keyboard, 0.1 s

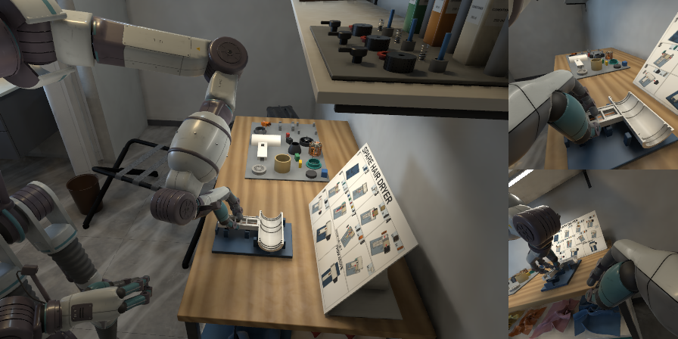R -272 661 481, 40 50 77, 92 -25 -32, 6, tips 22 45 153, 30 71 155, 6 71 154. L -43 655 703, 50 86 9, -12 16 -98, 23, tips 20 -40 152, 29 -72 151, 5 -95 155. Base. Camera 728, 1 56 83, 100 -2 0

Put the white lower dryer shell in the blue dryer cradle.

L> l1 x15
